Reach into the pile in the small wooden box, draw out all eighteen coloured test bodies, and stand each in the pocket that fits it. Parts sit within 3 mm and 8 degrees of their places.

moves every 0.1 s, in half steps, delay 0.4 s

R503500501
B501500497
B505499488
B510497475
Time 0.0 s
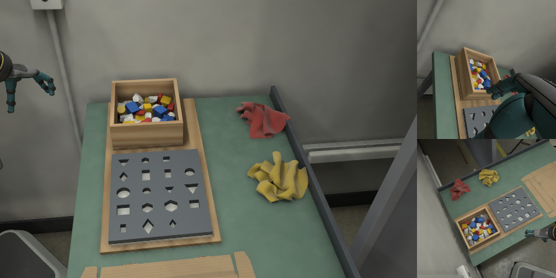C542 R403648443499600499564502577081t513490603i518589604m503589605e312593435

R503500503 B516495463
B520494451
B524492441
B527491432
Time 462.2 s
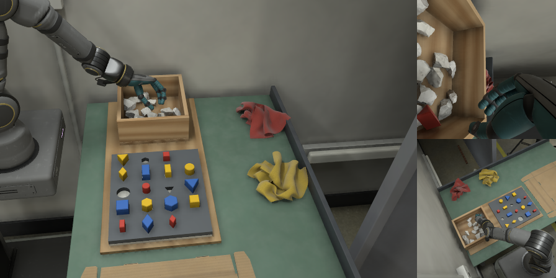C542 R468692497544582464573491568021t513523605i518556605m503556605e392594461

hold
hold
R505506496
R510514492
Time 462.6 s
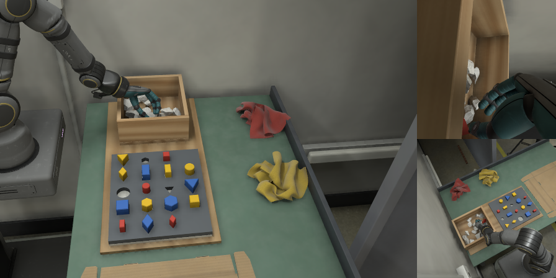C542 R464702499546581463569493572021t513523605i518556605m503556605e397597467

R513524489
R515530488
R512532487
R510530488
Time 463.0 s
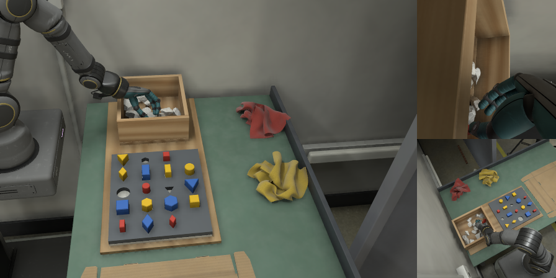C542 R464702499546581464569493572021t513523605i518556605m503556605e397597467

R507526491
R508520493
hold
hold
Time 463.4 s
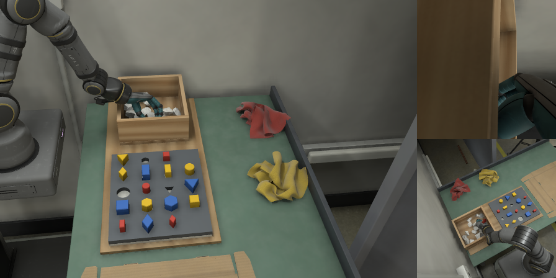C542 R466707498546581464569493572021t513523605i518556605m503556605e401599469

R501502497
hold
hold
hold
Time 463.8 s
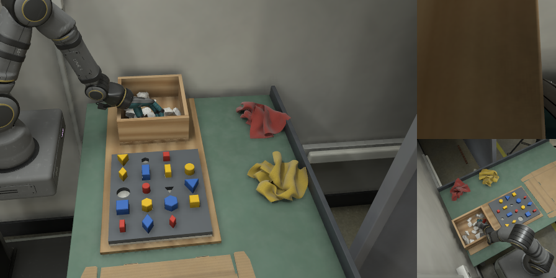C542 R467710497546581464569493572021t513523605i518556605m503556605e404601471

hold
Rt500506500i500496500m500495500
hold
Rt500506500i500496500m500495500
Rm500495500
Rt500500499i500501500m500495500
Rm500495500
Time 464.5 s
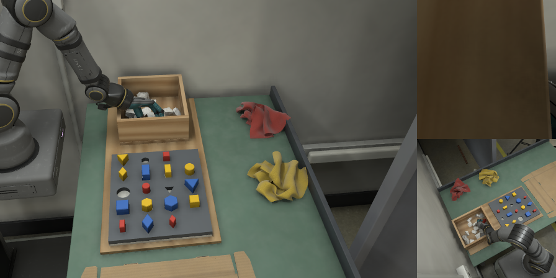C542 R467710497546581464569493572017t513525605i518554605m503554605e404602471

Rt500503499i500498499m500500499
Rt500507499i500496499m500500499
hold
Rm500499500
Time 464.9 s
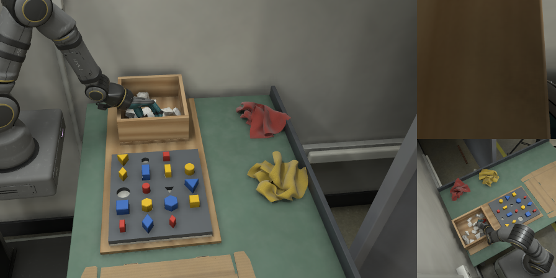C542 R467710497546581464569493572012t513527605i518554605m503549606e404602471

Rt501504499
R499500498500494500500
R497500497500482500500m500498499
R492500497501472502500
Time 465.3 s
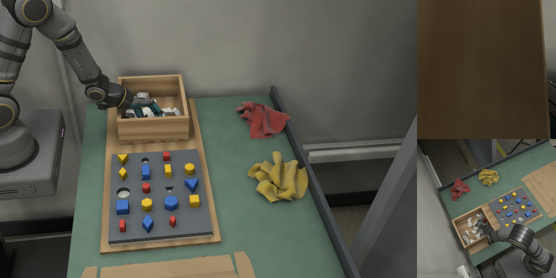C542 R467710497546581464569493572010t512529605i518553605m503549605e404602471

R492500495501464502500
R490500495501460502500
R490500495500458500500
R489500498500458500500
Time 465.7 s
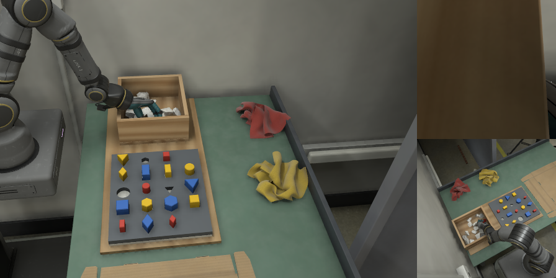C542 R467710497548581466566493575010t513528605i518553605m503549605e404601470

R490498497500458500500
R492498497500466500500
hold
hold
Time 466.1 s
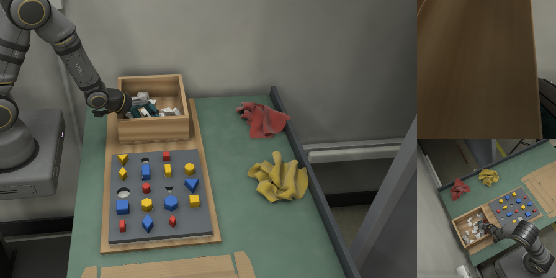C542 R466710496554581477549493587010t513528605i518553605m503549605e405600466

R500500500501496502500
hold
hold
hold
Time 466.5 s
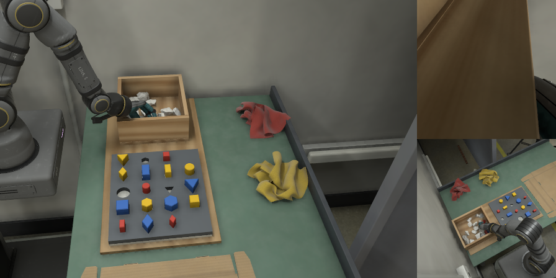C542 R464710496557581486533493594010t513528605i518553605m503548605e406600462

hold
Rt500502500i500498500m500499500
Rt501500500i500501500m500499500
Rt500499500m500501500
Rt500498500i500502500m500502500
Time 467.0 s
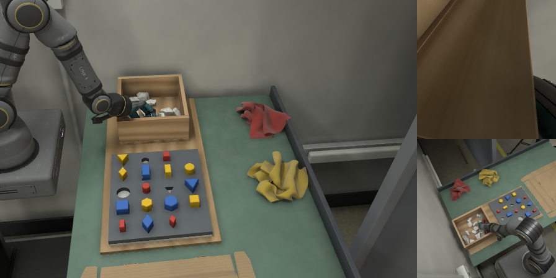C542 R464710496556581486532493594010t513528605i518553605m503548605e406600461

Rt500498500i500503500m500503500
Rt500497500m500503500
Ri500501500m500504500
Ri500499500
Rm500503500
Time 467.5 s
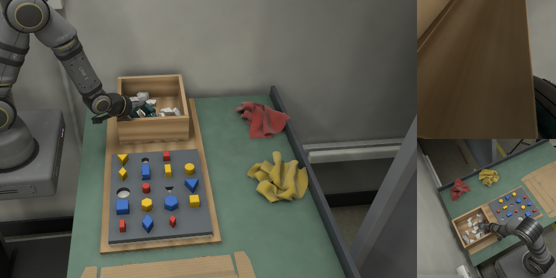C542 R464710496556581486532493594013t513527605i518554605m503549605e406600461

hold
hold
hold
R498490501
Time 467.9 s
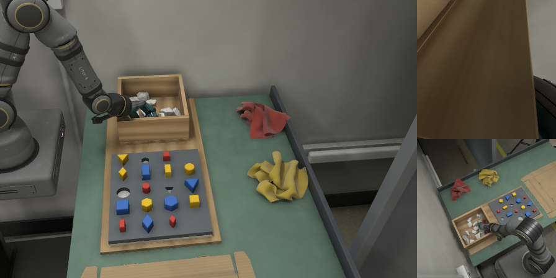C542 R464710496556581486532493594018t513524605i518555605m503554605e406600461

R497482503
R493472511
R492466518
R494472517
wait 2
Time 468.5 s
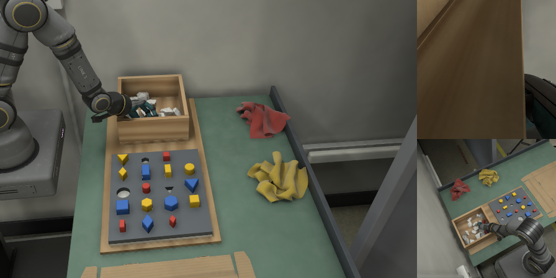C542 R464709497557581487532493594018t513524605i518555605m503555605e405599461

hold
hold
R502500499503506501500t500497500i500502500m500502500
R504500500505514502500t500492500i500508500m500508500
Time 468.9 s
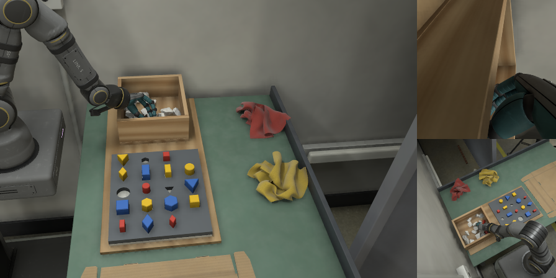C542 R463705499557581487532493594018t513524605i518555605m503555605e401597460

R507500502508524505500t500490500i500510500m500510500
R509498501510534509500
R510496503512540510500
R511494500512544510500
R511494500514544510500
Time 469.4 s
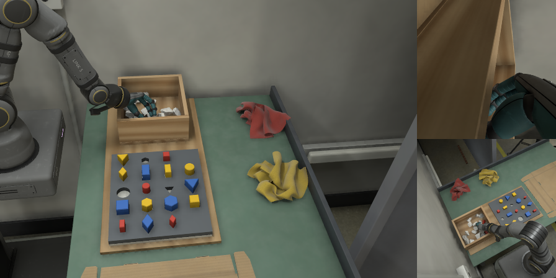C542 R463705499556582486535492593023t513522605i518557605m503557605e401597460

R511496500514544508500
R509496501514544508500t500499500
R508498499512544508500
R508496499512544508500
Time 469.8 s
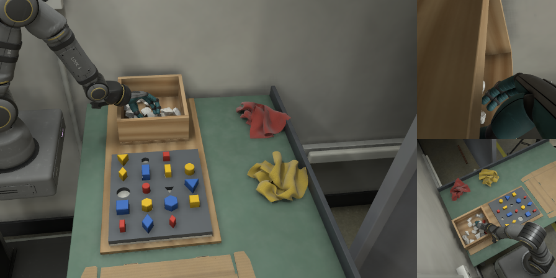C542 R464704500549585481552489585038t513514605i518565605m503565605e400597462

R508496499512544508500
R508496499512544508500
R507498497512544508500
R507498497512544508500
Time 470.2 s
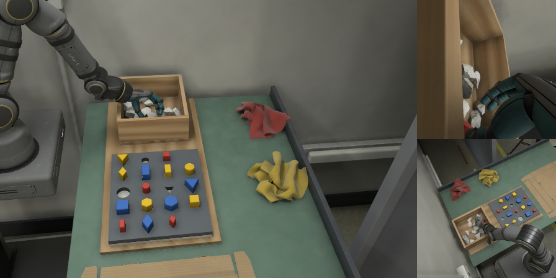C542 R465704500540589477571486569039t513514605i518565605m503565605e399597465

R505500496512544510500
R505500496512546510500
R505502496512544510500
R506502498512544510500
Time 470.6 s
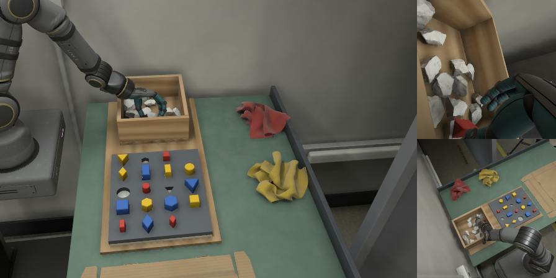C542 R466703500530592474586486550039t513513605i518565605m503565605e398598467

R506502498512542510500
R505500496512544510500
R502500495512544510500
R502500495512544510500
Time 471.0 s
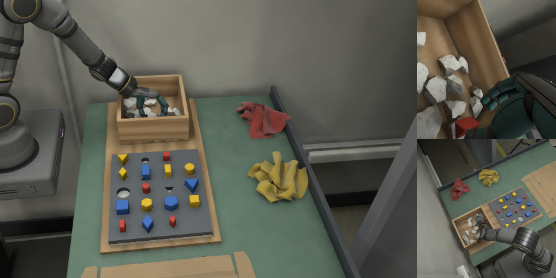C542 R467704499519595475596488527039t513513605i518565605m503565605e399599469

R504500494514542510500
R503500492512536508500
R502500493511530507500
hold
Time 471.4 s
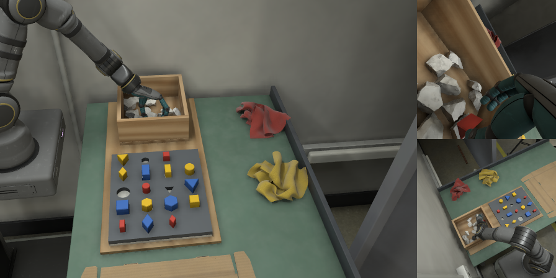C542 R467704499508597478600493503039t513513605i518565605m503565605e401600470

R501498497503510503500
hold
hold
hold
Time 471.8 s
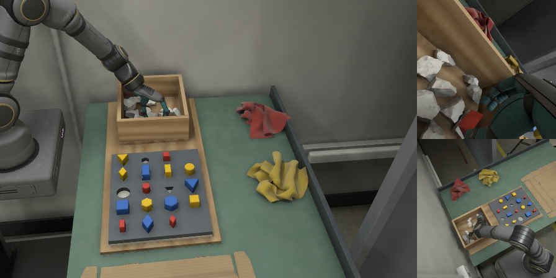C542 R467704499499599484598498483039t513513605i518565605m503565605e402601471

hold
R502506499492506501500
R504510499484512502500
R506516498473518502500
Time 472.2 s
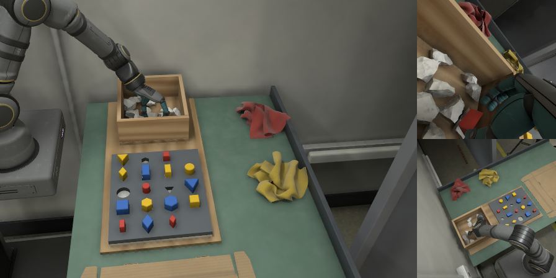C542 R467704499497599485598499478039t513513605i518565605m503565605e403601470

R507520497469520503500
R507524495473518502500
R505526496
R503526497
